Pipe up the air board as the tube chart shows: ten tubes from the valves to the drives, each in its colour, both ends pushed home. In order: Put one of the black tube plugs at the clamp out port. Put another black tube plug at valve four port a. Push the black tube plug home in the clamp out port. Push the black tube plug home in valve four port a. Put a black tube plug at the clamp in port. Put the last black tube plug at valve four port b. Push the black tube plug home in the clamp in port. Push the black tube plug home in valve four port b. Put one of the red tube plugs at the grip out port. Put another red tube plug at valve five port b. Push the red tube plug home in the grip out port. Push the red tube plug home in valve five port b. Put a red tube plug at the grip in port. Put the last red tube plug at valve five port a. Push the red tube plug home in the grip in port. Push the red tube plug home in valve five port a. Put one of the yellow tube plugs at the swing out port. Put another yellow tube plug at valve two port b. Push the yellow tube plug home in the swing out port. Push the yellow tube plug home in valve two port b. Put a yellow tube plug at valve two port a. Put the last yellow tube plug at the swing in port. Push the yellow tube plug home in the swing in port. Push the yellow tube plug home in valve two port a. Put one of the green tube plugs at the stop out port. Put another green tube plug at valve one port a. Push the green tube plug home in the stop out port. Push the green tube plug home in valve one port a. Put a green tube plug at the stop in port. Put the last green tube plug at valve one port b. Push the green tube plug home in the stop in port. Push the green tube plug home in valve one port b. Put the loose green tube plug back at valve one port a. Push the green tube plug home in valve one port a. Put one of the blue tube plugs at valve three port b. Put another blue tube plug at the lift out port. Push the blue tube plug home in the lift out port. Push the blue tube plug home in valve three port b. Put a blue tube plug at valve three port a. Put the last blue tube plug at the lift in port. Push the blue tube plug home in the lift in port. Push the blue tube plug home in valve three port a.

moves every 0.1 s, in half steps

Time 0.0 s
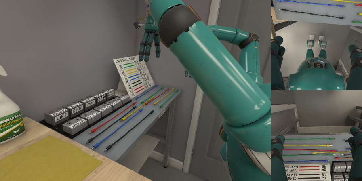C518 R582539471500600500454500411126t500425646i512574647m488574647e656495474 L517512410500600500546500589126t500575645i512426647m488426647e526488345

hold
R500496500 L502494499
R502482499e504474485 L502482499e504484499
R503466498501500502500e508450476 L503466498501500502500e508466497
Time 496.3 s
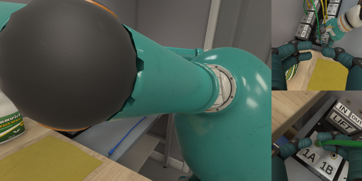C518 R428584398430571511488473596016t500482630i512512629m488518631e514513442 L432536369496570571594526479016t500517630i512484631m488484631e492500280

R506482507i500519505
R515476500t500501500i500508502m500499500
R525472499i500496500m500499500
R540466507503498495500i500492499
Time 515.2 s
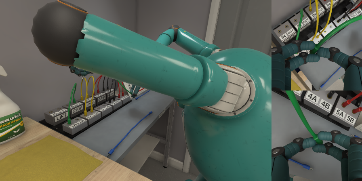C518 R496571453459589521508481598000t500490630i512510632m488499627e557487497 L444533413487585551592492537000t500509629i512489631m488499626e475494314

R448492474486530544500t500508496i500484488m500499499 L400478565555478494500e484544509
R449494476484532544500t500510495i500482487m500498499 L399496568555480494500
R446492474484532544500m500498499 L397500568555480494500
R448492474486532544500t500511494i500481486m500497498e454534472 L404506564551480495500t500485488i500519490m500505497
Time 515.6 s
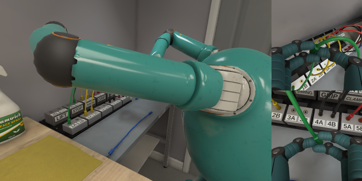C518 R484569448438574525535498594000t500490630i512510632m488499627e550492494 L421530428480560577585471544000t500509629i512489631m488499626e471505318

R448492474486532544500t500513492i500480484m500496497e449536463 L422520554543484496500
R448494474486532544500t500514491i500479483m500495496e449540461 L443536540532488497500
R448496474486530544500e450546457 L466554525520492498500
R448492474486530544500t500514492 L483566513510496499500
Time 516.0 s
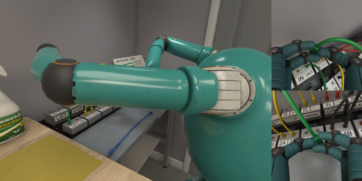C518 R473567442424555535553522582000t500490630i512510631m488498626e539500486 L410539435475544586581461543000t500508629i512489631m488500626e468517324

R456494478488526537500 L493576506504498501500t500485489i500518491m500504498
R465498481490520530500 L498580501t500488492i500515493m500501500
R475496487494514523500t500514490i500484492m500497498 L502578499t500492495i500513495m500499501
R485498492496510514500t500511493i500487494m500499500 L502576499i500512495m500498501
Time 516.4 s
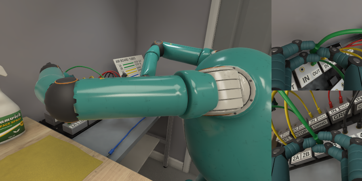C518 R466566439420541543558538572000t500490630i512510632m488499627e532509478 L410556436475543587581461543000t500509630i512489632m488499627e468526324

Rt500508495i500489496m500501501 L501568502t500492495
Ri500489495 L501554502t500491494i500513494
L500536500t500489493i500514493m500501499
L500524500t500488491i500516492m500503498
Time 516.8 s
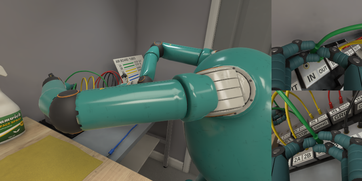C518 R465566439420541544559539571000t500490630i512510632m488499627e532510477 L410566436475543587581461543000t500509630i512489632m488499627e469534325

hold
Lt500490493i500514493m500501500
Lt500492495i500512495m500499501
hold
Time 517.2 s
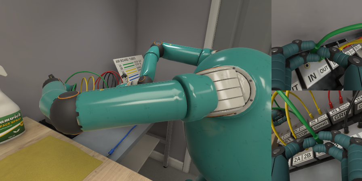C518 R465566439420541544559539571000t500490630i512510632m488500627e532510477 L410567436475543587581461543000t500509630i512489633m488499627e469534325

Lt500492494i500512494
Lt500491494i500513494
R501500502 Lt500489492i500514492m500501499
Lt500488491i500516491m500503498
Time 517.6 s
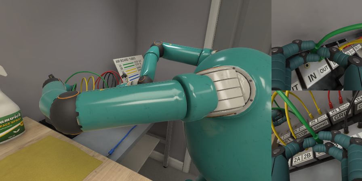C518 R465566439420541544559539571000t500490630i512510632m488500627e532509477 L410567436475543587581461543000t500509630i512489633m488499627e469534325

hold
Lt500490493i500514493m500501500
Lt500492494i500512494m500499501
hold
Rt500509494i500488494 L504506499498500499500m500499500
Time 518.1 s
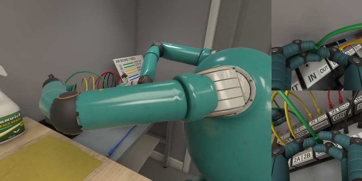C518 R465566439420541544559539571000t500490630i512510632m488500627e532510477 L410567436475543587581461543000t500509630i512489633m488499627e469534325

Rt500510493i500486493m500498499 L508514498497500497500t500490493i500514493m500500499
Rt500512491i500485492m500497498 L511522495495500497500t500488492i500515492m500502499
Rt500511492 L512528492493500496500t500488491i500516492m500503499
Rt500508494i500488494m500501500 L513528494493500498500t500490493i500514493m500501500
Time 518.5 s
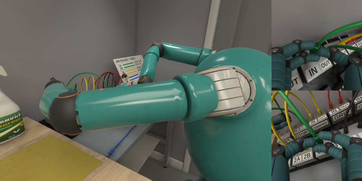C518 R465566439420541544559539571000t500490630i512510632m488499627e532510477 L412572434476548584580461545000t500509630i512489633m488499627e469534324

L510526497496500499500t500492494i500512494m500499500
L504522499498500499500
Rt500509494m500499500 L500516500
Rt500510493i500486493m500498499 L500512500t500490493i500514493m500501500
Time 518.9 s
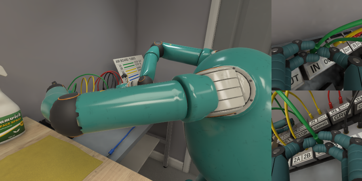C518 R465566439420541544559539571000t500490630i512510633m488500627e532510477 L413576434476549584580461546000t500509630i512489633m488498627e469535324

Rt500512491i500485491m500497498 L500510500t500489492i500515492m500502499
Rt500511492i500485492 L500510500t500488491i500516492
Rt500508494i500488494m500501500 L500510500t500490493i500514493m500500499
L499512498
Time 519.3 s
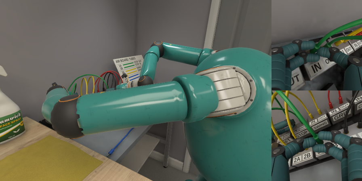C518 R466566439420541544559539571000t500490630i512510632m488500627e532509477 L413577434476549584580461546000t500509630i512489633m488499627e469536325

L501514498t500489492i500515492m500502499
Rt500510493i500487493m500499499 L501514498t500487490i500516491m500503498
Rt500511492i500486492m500497499 L501514498t500485489i500518490m500504498
Rt500512491i500485491m500497498 Lt500484487i500519489m500504497
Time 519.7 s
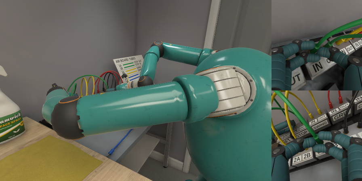C518 R466566439420541544559539571000t500490630i512510632m488499627e532510477 L413578434476549584580461546000t500509630i512489633m488500627e469537325

Rt500511492i500485492m500497499 Lt500483487i500520488m500505497
Rt500508494i500488494m500501500
hold
Lt500486489i500517490m500503498
Rt500510493i500487493m500499499 L500508500t500494496i500508497m500501499
Rt500511492i500486492m500497499 L500506500t500501500i500500501m500499500
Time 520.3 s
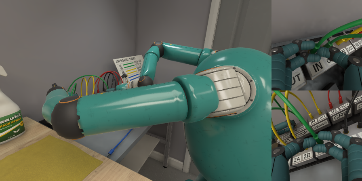C518 R466566439420541544559539571000t500490630i512510632m488500627e532510477 L413578434476549584580461546000t500509630i512489633m488500626e469537325

Rt500512491i500485491m500497498 Lt500502500i500498500m500498500
Rt500511492i500485492m500497499 L500504500498502501500t500503500i500497500m500496500
Rt500508494i500488494m500501500 L499502498490508509500t500504500i500496499m500494500
L499498498482514518500t500508500i500493498m500485503
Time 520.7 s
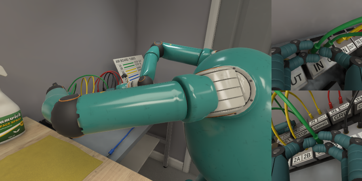C518 R465566439420541544559539571000t500490630i512510632m488500627e532510477 L413579434477552582583467544004t500513630i512485633m488497626e469536325

L498494499474522526500i500495498m500483504e492468517
Rt500510493i500487493m500499499 L496492501470526532500t500503499i500499498m500486504
Rt500511492i500486492m500497499 L497492503469530536500m500495502
Rt500512491i500485491m500497498 L499496504471534536500i500502500
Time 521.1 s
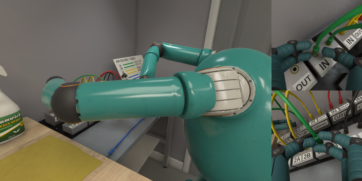C518 R465566439420541544559539571000t500490630i512510632m488500627e532510477 L413577434478562575594493533018t500518629i512482631m488483630e468530329

Rt500511492i500485492m500497499 L499500504473536537500
Rt500508495i500488494m500501500 L500498506477536536500
L502500506484530530500
L502500506489520520500t500498501i500503500m500502501
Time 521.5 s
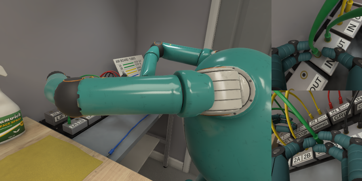C518 R465566439420541544559539571000t500490630i512510632m488500627e532510477 L413578435480570569597523505016t500517629i512484631m488484630e467529334

Rt500510493i500487493m500499499 L501500502493510512500t500495501i500505500m500504501
Rt500511492i500485492m500497499 L500500500497504505500t500496500i500505500m500505500
Rt500512491i500485491m500497498 Lt500496500i500505500m500505500
Rt500511492i500485492 Lt500496500i500505500m500505500
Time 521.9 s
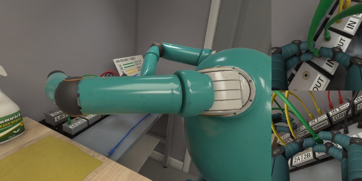C518 R465566439420541544559539571000t500490630i512510632m488499627e532510477 L413578435480570568596527501008t500513630i512489631m488488631e467528334

Rt500508495i500488494m500501500 Li500505500m500505500
Lt500501500i500506500m500500499
Lt500502499i500506499
Rt500510494i500487493m500499500 Li500507499m500499499
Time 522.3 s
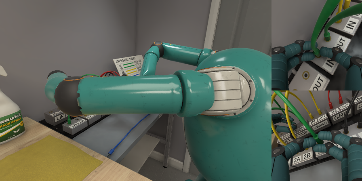C518 R465566439420541544559539571000t500490630i512510633m488500627e532510477 L413577435480570568596526501005t500514630i512494632m488489630e467528334

Rt500511492i500485492m500497499 Li500506499
Rt500512491i500485491m500497498 Lt500496498i500502498m500502499
Rm500497498 Lt500490494i500506495m500507496
Rt500509493i500487493m500499499 Lt500488494i500507495m500509496
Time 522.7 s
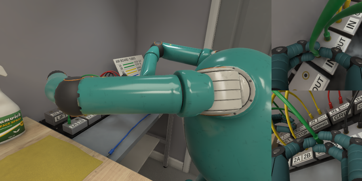C518 R465566439420541544559539571000t500490630i512510632m488499627e532510477 L413578435480570568596526501001t500512629i512498629m488489630e467528334

Rt500508495i500488494m500501500 Lt500491495i500505496m500507496
Lt500491495m500508497
Li500503498m500509496
Rt500509493i500487492m500499499
